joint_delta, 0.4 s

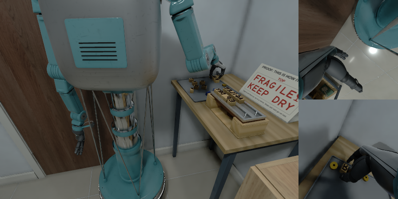R joints 1 22 22 86 -8 -67 69, 373 -567 830, 17 4 -99, 15 -99 -2, 27, tips 15 18 124, 15 76 126, 6 43 74. L joints -9 5 -9 24 -6 -31 28, -74 279 542, -82 -3 -57, -54 -29 79, 96, tips 15 12 123, 21 -106 124, 4 -106 125. Torso joints 418. Base. Camera -648 -204 1268, 85 8 -52, 8 -100 -3

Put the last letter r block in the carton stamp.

R501499499494498506501499t500502501i500497500m500500499 Lt500500500
